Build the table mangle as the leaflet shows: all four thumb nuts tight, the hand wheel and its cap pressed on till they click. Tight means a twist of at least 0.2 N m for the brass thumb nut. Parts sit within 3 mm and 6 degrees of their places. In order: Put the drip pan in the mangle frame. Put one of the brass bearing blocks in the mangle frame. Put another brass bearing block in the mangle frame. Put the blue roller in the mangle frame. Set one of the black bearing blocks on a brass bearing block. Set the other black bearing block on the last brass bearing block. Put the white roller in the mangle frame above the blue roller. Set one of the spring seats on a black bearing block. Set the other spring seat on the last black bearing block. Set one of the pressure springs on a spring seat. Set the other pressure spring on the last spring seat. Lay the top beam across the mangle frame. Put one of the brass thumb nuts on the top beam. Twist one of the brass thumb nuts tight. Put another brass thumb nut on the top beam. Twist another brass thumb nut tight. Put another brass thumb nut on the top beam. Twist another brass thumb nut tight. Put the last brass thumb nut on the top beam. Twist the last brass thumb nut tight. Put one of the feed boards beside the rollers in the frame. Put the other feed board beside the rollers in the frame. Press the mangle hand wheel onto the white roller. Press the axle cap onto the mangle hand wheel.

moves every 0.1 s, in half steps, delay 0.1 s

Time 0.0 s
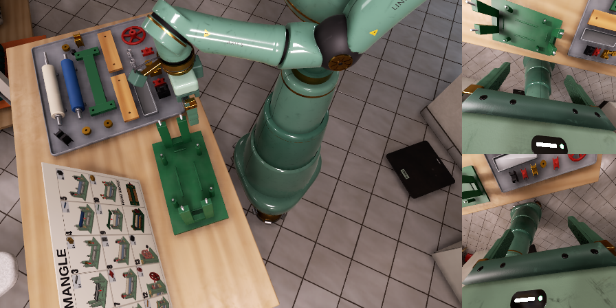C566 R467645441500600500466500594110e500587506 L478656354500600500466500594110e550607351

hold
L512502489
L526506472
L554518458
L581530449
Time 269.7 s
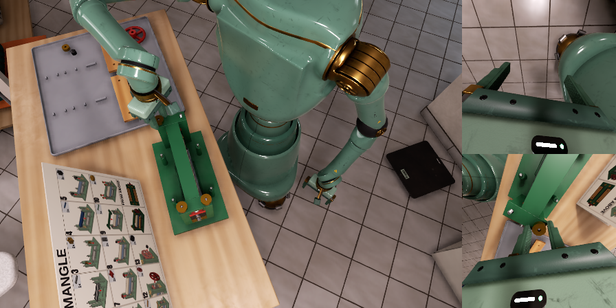C566 R455687359500600499463499407033e415633420 L599841356500600500424500564110e616718376

R501500501500384500500
R501500501500382500500
R500500500500382503500
R501500499500382503500e502548490
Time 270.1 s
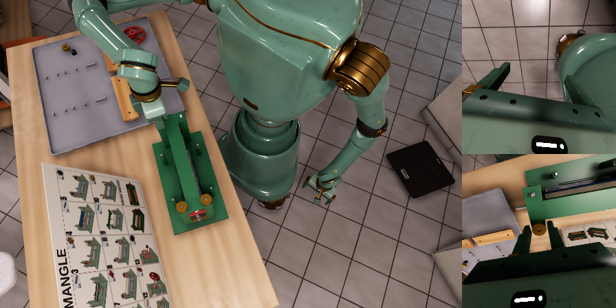C566 R455687359500600499546499411033e415642418 L599841356500600500424500564110e616718376

R503500500500384500500
R500500500500384500500
R499500501501384501500
R500500500501384501500e503518494
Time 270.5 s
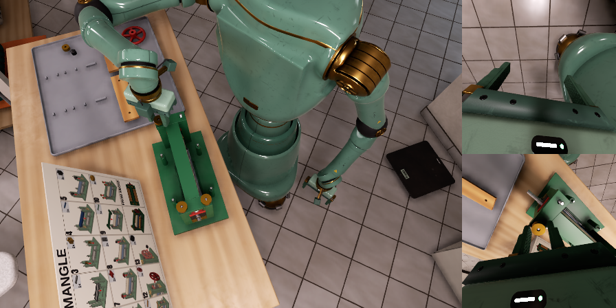C566 R455687359500600499597500475033e415651416 L599841356500600500424500564110e615718376

R501500499501392501467
R500498500500430500500e501506499
R501500501500472500500
hold
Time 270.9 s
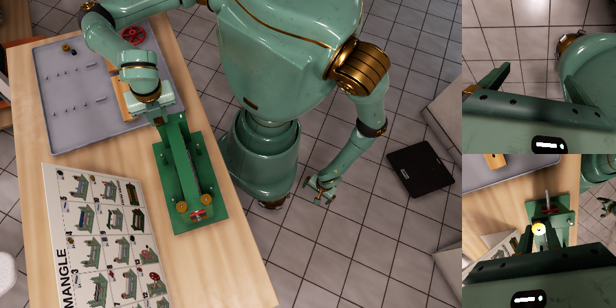C566 R455687359500600499594501535025e416654415 L599841356500600500424500564110e615718376

R501500501500508500500
R501500501500548500500
R501500501500592500500
R501500501500616500500
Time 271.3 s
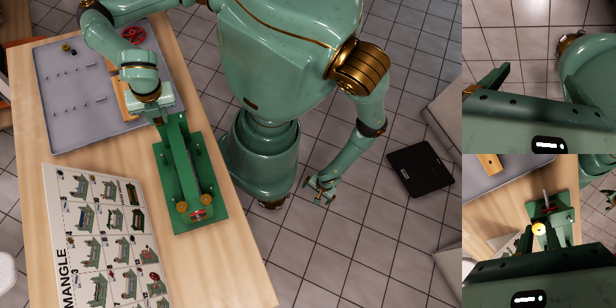C566 R455687359499600499597501525025e416653416 L599841356500600500424500564110e615718376

R501500501500620500500
R501500501499622499500e498462507
R501500501499622499500
R503500503499620499500
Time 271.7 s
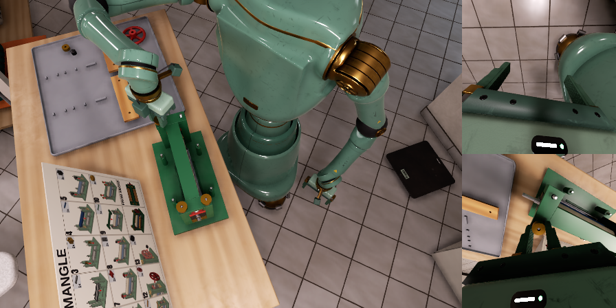C566 R455687359499600499576500435024e415644418 L599841357500600500424500564110e615718376

R504500502499620499500
R503500500500620497500
R503500500500620497500
R503500500500620497500
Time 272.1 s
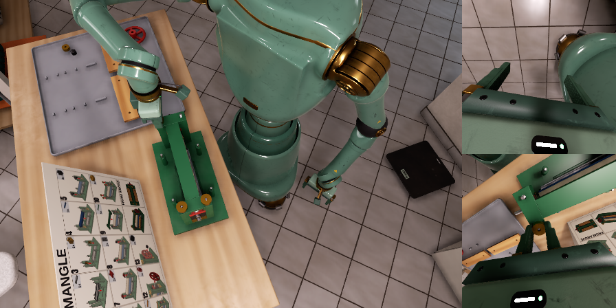C566 R455687359499600499500499400024e415635419 L599841357500600500424500564110e616718376

R503500500500620500500
R503500500500620500500
R501500499499620499500
R501500499499620499500
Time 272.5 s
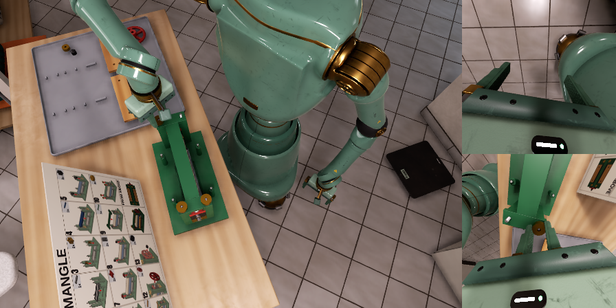C566 R455687359499600499424499435024e417625420 L599841356500600500424500564110e616718376

R501500499499618499500
R501500499499618499500
R500500500499620499500
R500500500499620499500
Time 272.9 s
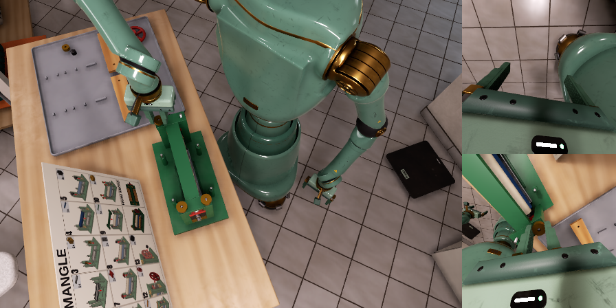C566 R455687359499600499401499515024e421616421 L599841356500600500424500564110e616718376

R500500500499620499500
R500500500499620499500
R500500500497618500500e518474499
R500498500499618501500e506490500
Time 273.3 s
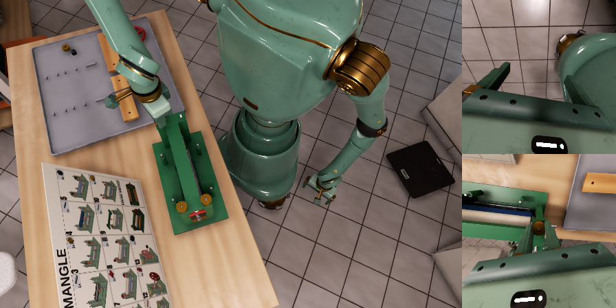C566 R455687359500600499447500585024e427607421 L599841356500600500424500564110e616718376

R500498500499620499500
R500498500499620499500
R500498500499612501500
R499498501499572501500
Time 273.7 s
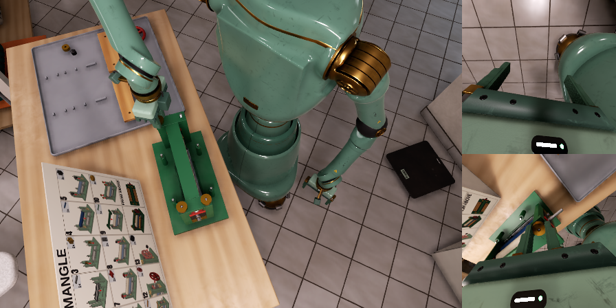C566 R455687359500600499529501596024e430602420 L599841356500600500424500564110e615718376

hold
R499498501499504501500
hold
R500498500499500501515
R499498501500500500509
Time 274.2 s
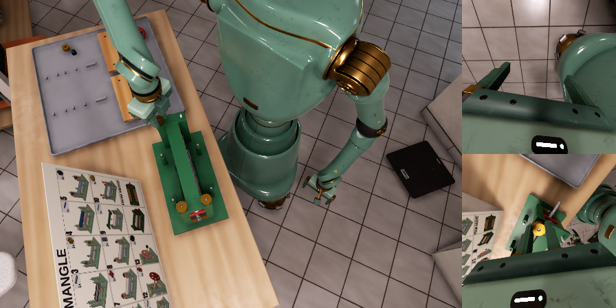C566 R455687359500600499550501587024e434599420 L599841356500600500424500564110e615718376

hold
R500500500
R501500499499492501500
R500500500499452501500
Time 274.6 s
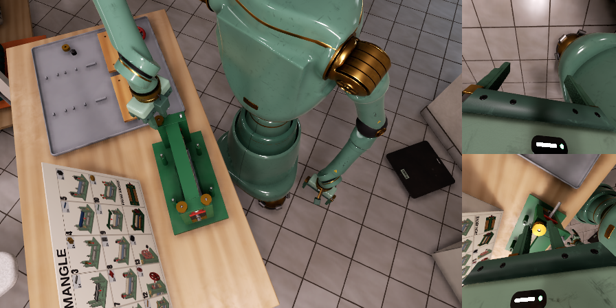C566 R455687359500600499550501587033e434599420 L599841356500600500424500564110e615718376

R501500501501410501500
R500500500501388501500
R500500500500384500500
R500500500500382500500
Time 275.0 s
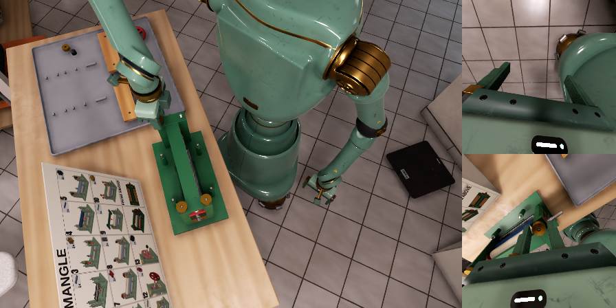C566 R455687359499600499499501600033e428605420 L599841356500600500424500564110e615718376

R501500501501382501500
R500500500501384501500
R500500500501384501500
R500500500500384500500
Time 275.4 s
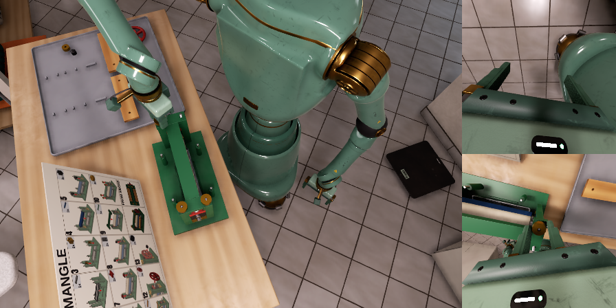C566 R455687359499600499424500565033e422614421 L599841356500600500424500564110e615718376

R501500501501382501500
R501500501501382501500
R500500500501384501500
R500500500501384501500
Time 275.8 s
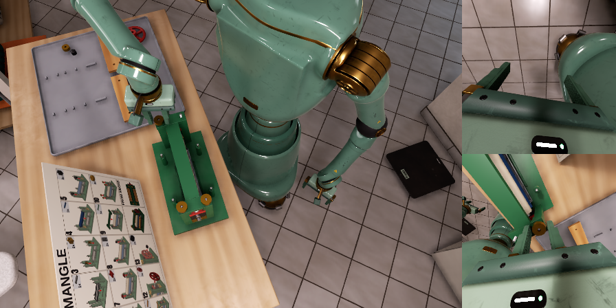C566 R455687359499600499401499486033e418624421 L599841356500600500424500564110e615718376

R500500500500384500500
R501500501500382500500
R501500501501382501500
R501500499501382501500
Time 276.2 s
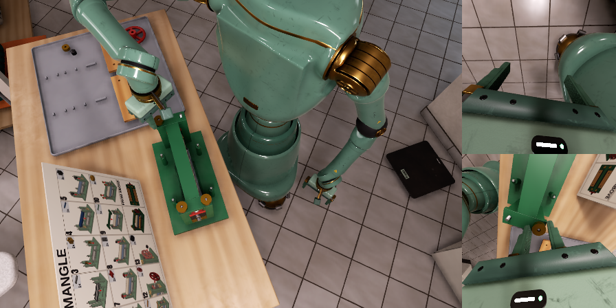C566 R455687359500600499444499417033e415632420 L599841356500600500424500564110e615718376

R501500499501384501500
R501500501500384500500e497546491
R501500501500382500500
R500500500501382501500
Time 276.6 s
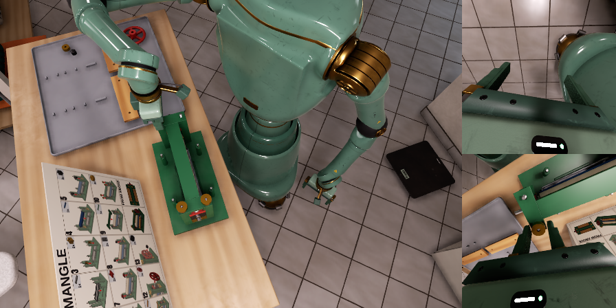C566 R455687359500600499525499403033e415641418 L599841356500600500424500564110e615718376

R500498500500384503500
R501500501500384500500e505546490
R501500501500384500500
R500500500500384500500e504532493
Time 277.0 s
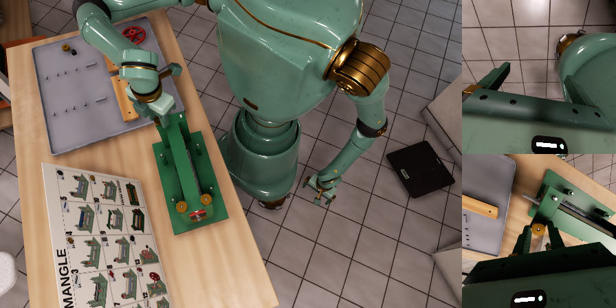C566 R455687359499600499589500455033e415650417 L599841356500600500424500564110e616718376

R500500500501392501467e501510499
R500500500501430501500
R501500501500472500500
hold
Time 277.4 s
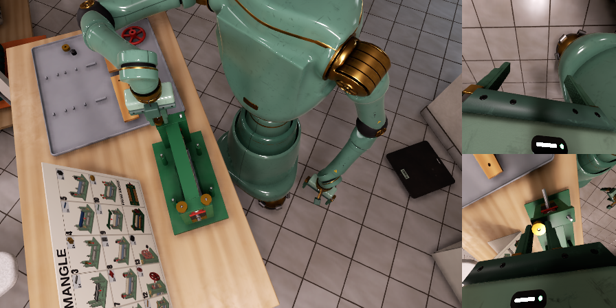C566 R455687359500600499597501524025e416654416 L599841356500600500424500564110e615718376

R501500501500508500500
R501500501500548500500
R501500501500590500500
R501500501500614500500
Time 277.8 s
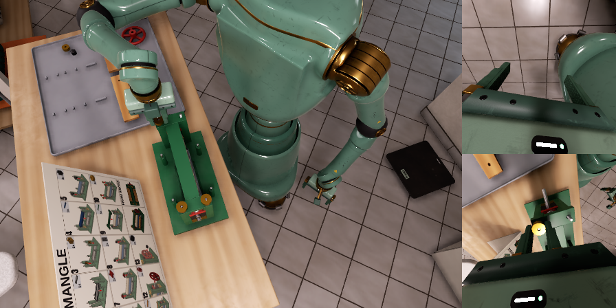C566 R455687359500600499599501514025e415653416 L599841356500600500424500564110e615718376

R501500501500620500500
R501500501500620500500
R501500501499618499500
R501500501499618499500
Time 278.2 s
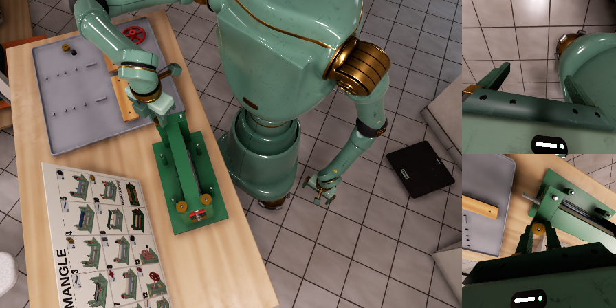C566 R455687359499600499577500437025e415643418 L599841356500600500424500564110e615718376

R503500500499618499500
R503500500499618499500
R503500500499618499500
R503500500499618499500
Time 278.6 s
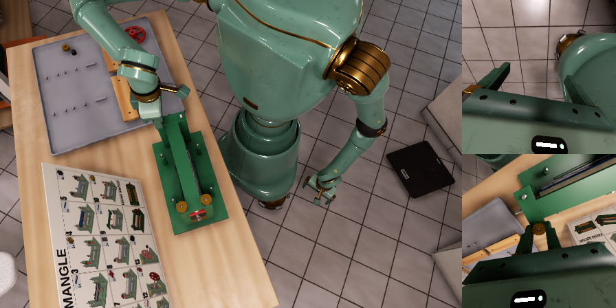C566 R455687359499600499503499400025e415634420 L599841356500600500424500564110e615718376

R503500500500618500500
R500500500500618500500
R500500500499618499500
R500500500499618499500
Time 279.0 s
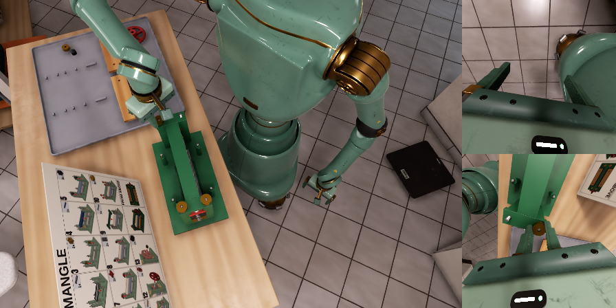C566 R455687359499600499427499431024e418625420 L599841356500600500424500564110e615718376

R500500500499616499500
R500500500500616500500
R500500500499618499500
R500500500499618499500
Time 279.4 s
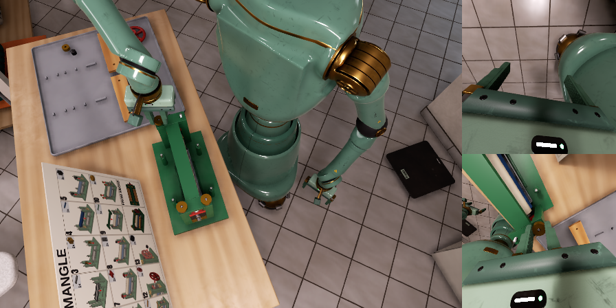C566 R455687359499600499400499509024e421616421 L599841356500600500424500564110e615718376

R500500500499616499500
R500498500499618499500e524464499
R500498500499618499500e517476500
R500498500499618499500e507490502
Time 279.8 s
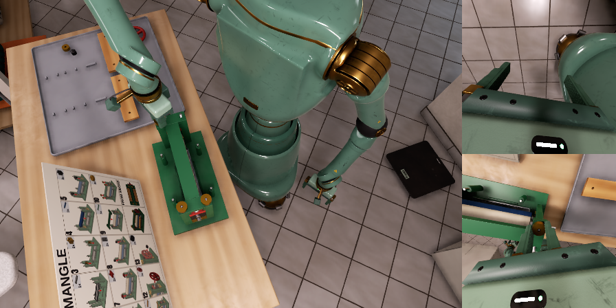C566 R455687359499600499441500581024e427607421 L599841356500600500424500564110e615718376

R500498500499616499500
R500498500497618500500
R500498500499610501500
R500498500499570501500
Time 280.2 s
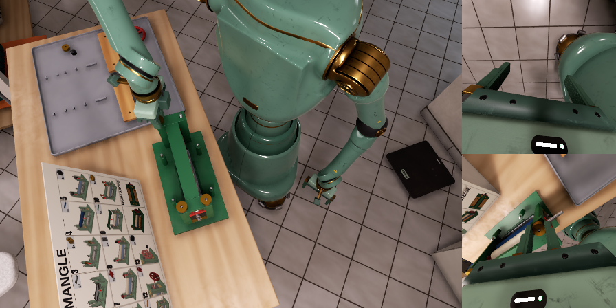C566 R455687359500600499511501599024e431602420 L599841356500600500424500564110e616718376

R500498500499528501500
hold
hold
R500498500499498501514
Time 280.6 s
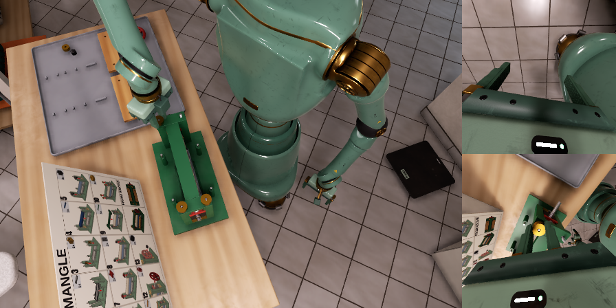C566 R455687359500600499551501586024e434599420 L599841356500600500424500564110e616718376

R500498500499498501509
hold
hold
R500500500500492500500
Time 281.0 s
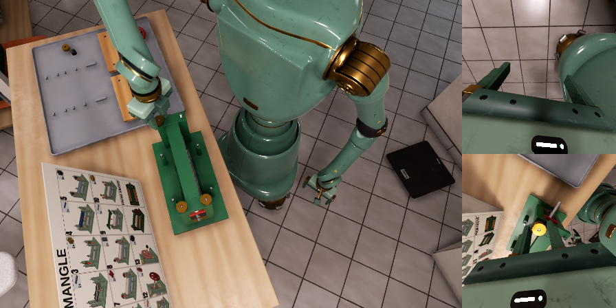C566 R455687359499600499551501586033e434599420 L599841356500600500424500564110e616718376

R500500500500452500500
R500500500500408500500
R500500503501384501500
R500500500501380501500
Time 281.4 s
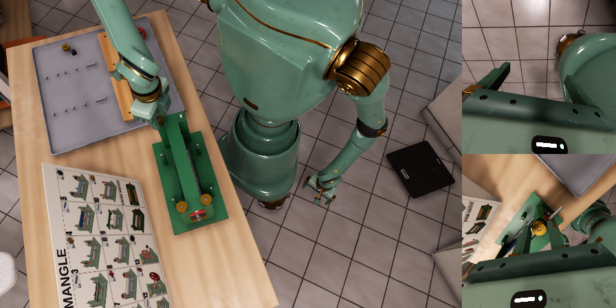C566 R455687359499600499520501598033e430602420 L599841356500600500424500564110e616718376

R500500500501378501500
R500500500500380500500
R501500501500380500500
R501500501501380501500
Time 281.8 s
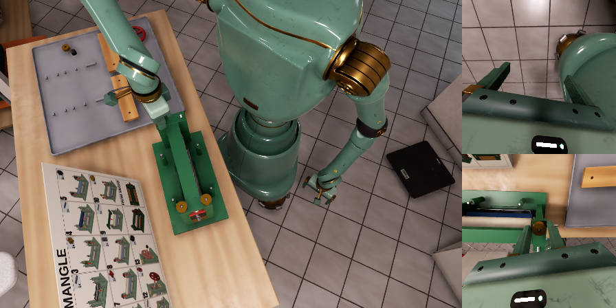C566 R455687359499600499438501578033e423613421 L599841356500600500424500564110e616718376

R500500500501378501500
R500500500501378501500
R500500500501380501500
R501500501501380501500
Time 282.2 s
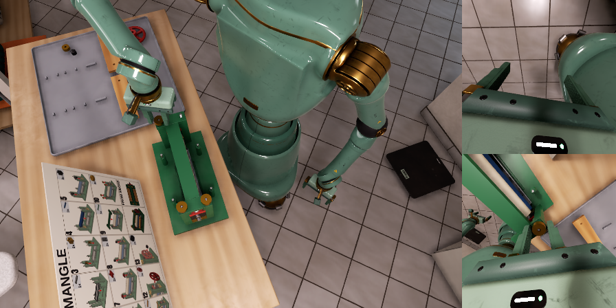C566 R455687359499600499400499502033e418622421 L599841356500600500424500564110e616718376

R500500500500380500500
R500500500500380500500
R500500500501380501500
R503500500501380501500
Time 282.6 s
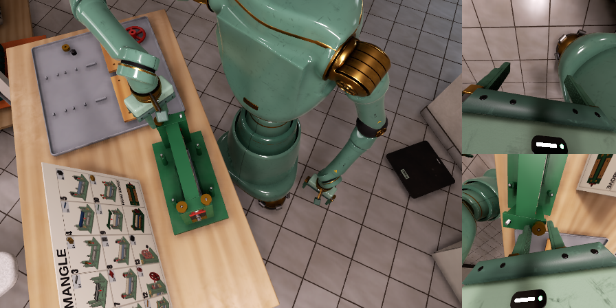C566 R455687359500600499426499433033e416631420 L599841356500600500424500564110e616718376

R503500500501378501500
R501500501500386500467e496548493
R500500500500428500500
R500500500499472501500
